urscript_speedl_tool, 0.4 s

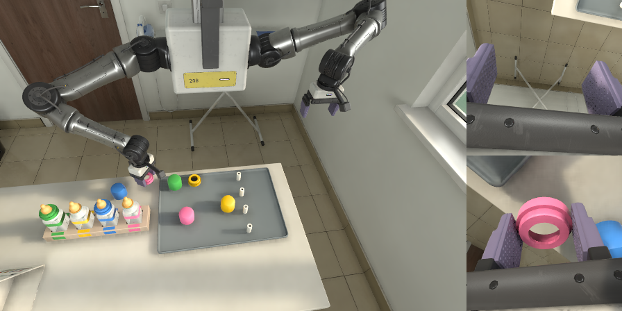R -308 884 632, 0 100 0, -36 0 -93, 54. L 323 570 710, 0 100 0, -99 0 -15, 94. Base. Camera 940, 4 76 65, 100 -5 0

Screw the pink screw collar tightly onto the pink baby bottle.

speedl(in_tool([0.000, -0.002, -0.019, 0.00, 0.00, 0.00]), a=5) # right
rq_move(125) # right
speedl(in_tool([0.000, 0.000, 0.000, 0.00, 0.00, 0.00]), a=5) # left
rq_move(0) # left
set_base([0.000, 0.000, 0.000])
